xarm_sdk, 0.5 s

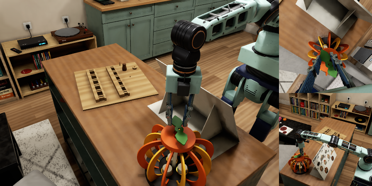R 710 113 238, -1 0 -100, -77 63 1, 35. Base. Camera 1102 489 716, -44 -68 -58, -84 54 0
arm.set_servo_cartesian([709.9, 113.4, 237.7, 179.6, -0.1, -129.4])
arm.set_gripper_position(219)
base.move(0.0, 0.0, 0.0)

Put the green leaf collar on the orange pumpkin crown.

arm.set_servo_cartesian([709.8, 113.4, 228.3, 179.7, -0.1, -129.3])
arm.set_gripper_position(0)
base.move(0.0, -0.1, 0.0)
